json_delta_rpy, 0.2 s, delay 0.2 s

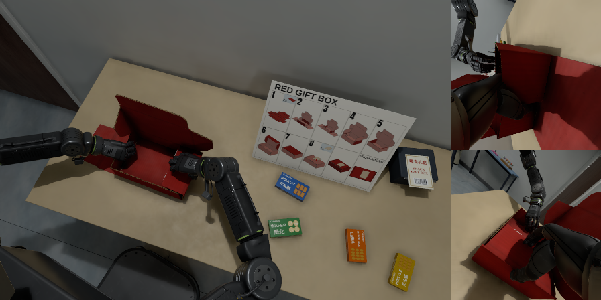R 501 -15 83, -3 23 -97, -12 97 23, 57, tips 13 4 105, 17 72 106, 4 76 105, -10 70 102, -23 71 91. L 497 214 22, 61 -2 -79, 3 100 0, 0, tips 12 -34 103, 16 -45 105, 3 -43 104, -10 -41 102, -23 -40 92. Base. Camera 286 -288 1027, 34 19 -92, 48 -88 0

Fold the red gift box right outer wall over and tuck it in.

{"right": {"position": {"x": 0.5, "y": 0.0, "z": 0.5}, "grip": 0.51}, "left": {"position": {"x": 0.1, "y": -0.1, "z": 1.4}}}
